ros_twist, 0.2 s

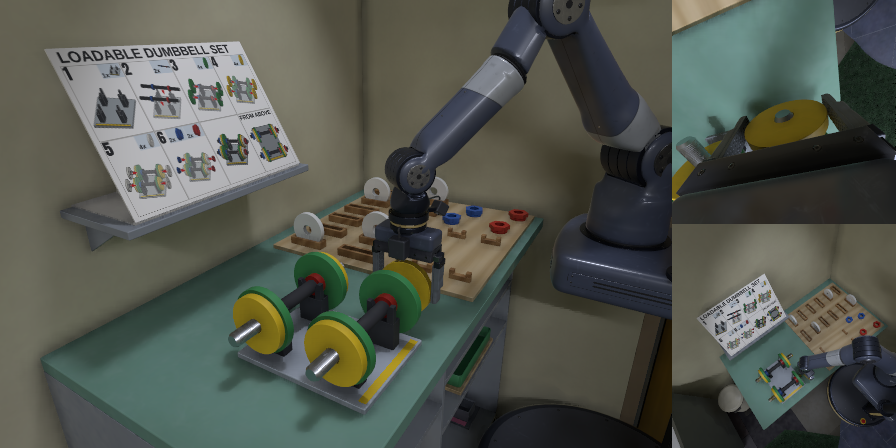R 359 366 81, 0 0 -100, -100 1 0, 104. Base. Camera 25 1067 517, 53 -76 -37, -83 -56 -3

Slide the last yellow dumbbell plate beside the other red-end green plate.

twist: {linear: {x: 0.002, y: 0.024, z: 0.001}, angular: {x: 0.00, y: 0.00, z: 0.00}}
gripper: {position: 0.094}
cmd_vel: {linear: {x: 0.000, y: 0.000}, angular: {z: 0.00}}
